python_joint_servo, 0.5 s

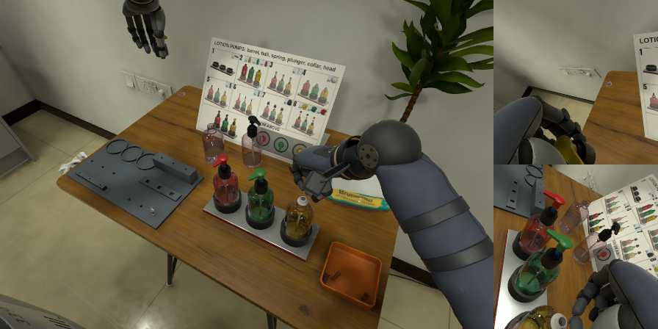R joints 62 36 -55 105 75 -75 -6, 519 -70 167, 0 0 -100, 43 90 0, 0, tips 17 38 106, 19 54 107, 7 44 68, -10 42 60, -21 40 55. L joints 127 48 -116 91 77 -94 92, 591 362 332, 0 0 -100, -56 -83 0, 21, tips 16 -28 124, 22 -64 125, 5 -63 125, -13 -59 122, -28 -60 109. Torso joints 623. Base. Camera 174 -165 604, 57 39 -72, 56 -83 -1
right.servo_j([1.080, 0.635, -0.957, 1.836, 1.315, -1.304, -0.100])
right.gripper.move(0.000)
right.move_thumb(0.017, 0.038, 0.106)
right.move_index(0.019, 0.054, 0.107)
right.move_middle(0.007, 0.044, 0.068)
right.move_ring(-0.010, 0.042, 0.060)
right.move_little(-0.021, 0.040, 0.055)
left.servo_j([2.214, 0.834, -2.032, 1.580, 1.341, -1.641, 1.598])
left.gripper.move(0.021)
left.move_thumb(0.016, -0.028, 0.124)
left.move_index(0.022, -0.064, 0.125)
left.move_middle(0.005, -0.063, 0.125)
left.move_ring(-0.013, -0.059, 0.122)
left.move_little(-0.028, -0.060, 0.109)
torso.move(0.623)
base.move(0.000, 0.000, 0.000)

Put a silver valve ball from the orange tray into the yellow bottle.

right.servo_j([1.043, 0.641, -0.970, 1.841, 1.288, -1.273, -0.109])
right.move_thumb(0.018, 0.039, 0.105)
right.move_index(0.019, 0.053, 0.106)
left.gripper.move(0.006)
left.move_thumb(0.019, -0.056, 0.114)
left.move_index(0.020, -0.045, 0.118)
left.move_middle(0.005, -0.055, 0.122)
